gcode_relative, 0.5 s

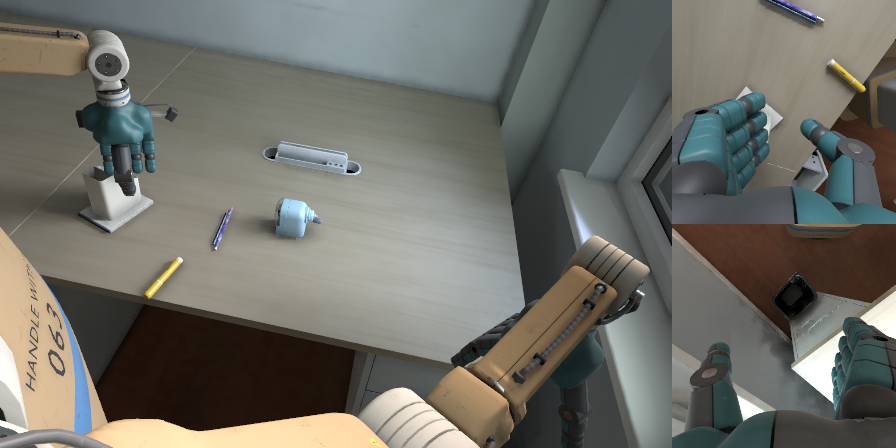R 661 -242 942, 0 0 -100, 0 100 0, 156, tips 0 -96 181, 43 93 184, 14 93 184, -14 93 184, -43 93 184. L 324 568 923, -1 0 -100, -35 -94 0, 49, tips 0 39 180, 43 -36 184, 14 -36 184, -14 -36 184, -43 -36 184. Camera 132 -358 1616, 48 56 -67, 82 -57 11

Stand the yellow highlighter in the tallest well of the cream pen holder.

T2 G91 G1 X6.8 Y-40.0 Z-12.8 A-0.1 B-0.1 C15.9 S49.2
